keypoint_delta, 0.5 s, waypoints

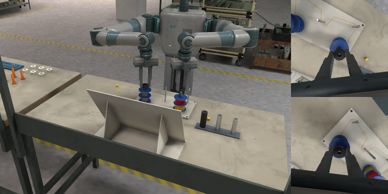R 11 659 1336, 0 100 0, 97 0 22, 35. L 205 636 1254, 0 100 1, 98 0 20, 34. Base. Camera 787, 1 48 88, 100 -2 0

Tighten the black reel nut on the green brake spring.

R500500499530500550473500451 L500500500472500450530500547 B500500500
